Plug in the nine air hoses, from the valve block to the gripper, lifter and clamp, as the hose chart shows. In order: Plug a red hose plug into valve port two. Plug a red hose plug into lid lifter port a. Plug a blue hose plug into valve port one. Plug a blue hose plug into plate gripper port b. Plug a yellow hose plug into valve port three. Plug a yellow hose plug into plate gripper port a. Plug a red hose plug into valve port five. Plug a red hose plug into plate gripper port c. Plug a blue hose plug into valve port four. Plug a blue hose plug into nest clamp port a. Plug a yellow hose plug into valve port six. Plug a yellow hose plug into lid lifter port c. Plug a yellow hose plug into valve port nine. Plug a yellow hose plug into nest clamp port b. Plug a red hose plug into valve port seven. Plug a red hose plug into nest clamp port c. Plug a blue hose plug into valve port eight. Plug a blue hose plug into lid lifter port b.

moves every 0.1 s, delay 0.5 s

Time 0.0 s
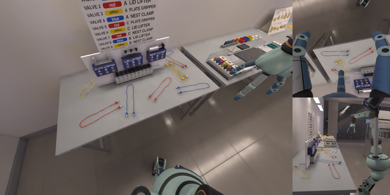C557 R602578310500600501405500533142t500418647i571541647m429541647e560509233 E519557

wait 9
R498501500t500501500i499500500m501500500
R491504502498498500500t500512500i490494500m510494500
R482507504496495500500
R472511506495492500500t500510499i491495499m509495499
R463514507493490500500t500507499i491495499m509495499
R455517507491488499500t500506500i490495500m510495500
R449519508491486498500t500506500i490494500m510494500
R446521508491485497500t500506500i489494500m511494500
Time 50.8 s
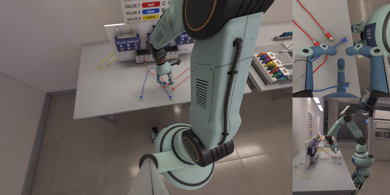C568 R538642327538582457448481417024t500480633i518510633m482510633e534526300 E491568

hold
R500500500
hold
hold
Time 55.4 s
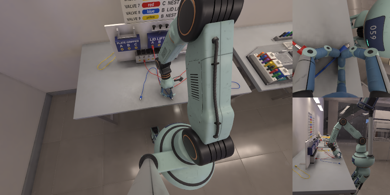C568 R544665314530579446443469424005t500488632i508504630m491506633e536537312 E491568

R500485500t500505497
R500485499t500502499i498499499m504498498
R500491500t500503499
Ri497499499
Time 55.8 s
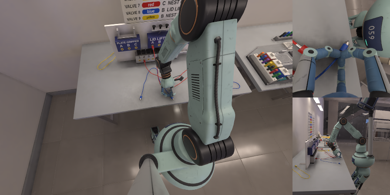C568 R544662314530579446443469424000t500490631i506503630m493504631e536536311 E491568

hold
R500500500m504497498
R500498500
R499492499500496500500
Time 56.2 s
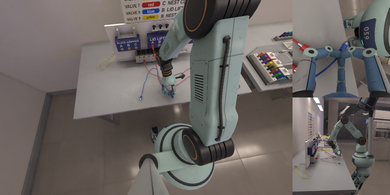C568 R544656314530579446443469424000t500490632i506502631m493504631e537532307 E491568

R497485499501491499500t500503498i496498498m505497497
R495482499502486499500t500504497i495498497m506497496
R493482499502482498500m506496496
R492482500503479498500t500505497
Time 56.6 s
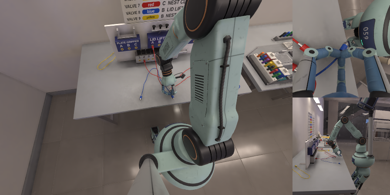C568 R545656314530578446443469424000t500491632i506503631m493504632e537531307 E491568

R491482500503476498500i494498496m507496495
R491482499503475497500
R491482500503475497500i494497496
R490482500504475497500i493497496
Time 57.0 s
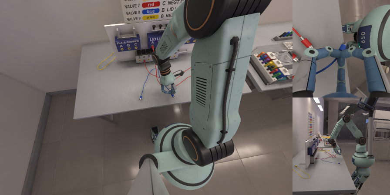C568 R543650314538579453455471415000t500491632i506502631m494504632e535527302 E491568

R490483500504475497500t500505496m508495494
R490484501503475497500t500506496i493497495
R490485502503475497500
R489486503503475497500i493497495m509495494
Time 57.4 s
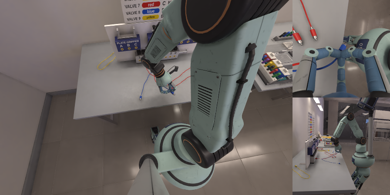C568 R540642314555579474488477404000t500491632i506502631m494504632e531520292 E491568

R488488505503475496500i492496494
R486492508503475495500t500506496m509495493
R484495511502475495500
R482497514502475494500
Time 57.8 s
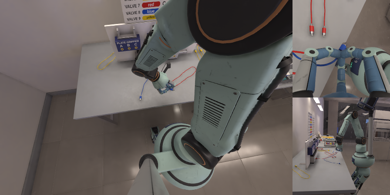C568 R536634316564577501524482405000t500491632i505502632m493504632e529515281 E491568

R481499516502475494500t500507496m510494493
R480500517503476494500t500507495i491496493m510494492
R479500517503476493500t500508494i490495492m511493491
R477500518503475493500t500509494i489494491m513493490
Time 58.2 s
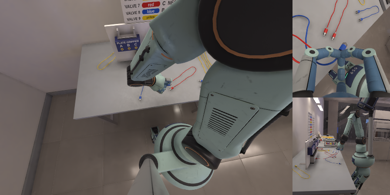C568 R530629319563572529557483420000t500491632i505502632m494504632e529512273 E491568

R477501519503476493500i488494491
R478504521502476492500
R478507522502475491500
R479512523501476490500t500509493i488494490m513492489
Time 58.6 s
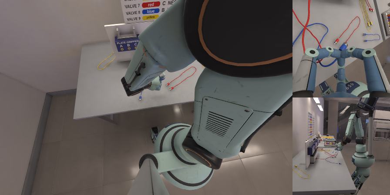C568 R521629327554565554581478445000t500492632i505502632m494504632e526512272 E491568

R480518524500476490500
R481523526500476490500
R482526527500476490500
R481530530499476491500
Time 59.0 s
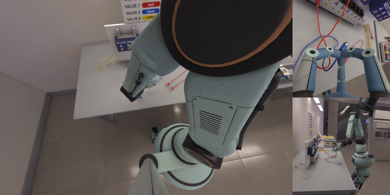C568 R511630336538557573592469476000t500492632i505502632m494504633e521515274 E491568

R482532532499478492500
R485530534499483494500
R489526535499488496500
R493519532
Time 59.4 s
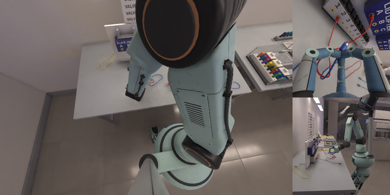C568 R501638348519552583588454509000t500492632i505502632m493504633e514521282 E491568

R496513528500497500500
R498509521500499500500
R500506515
hold
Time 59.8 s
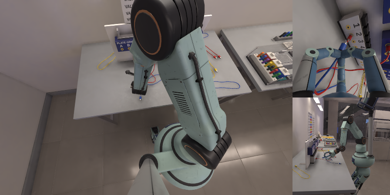C568 R493650362501552585576445533000t500492632i505502632m493504633e510532295 E491568

R501501502
hold
hold
R500499500504501501500
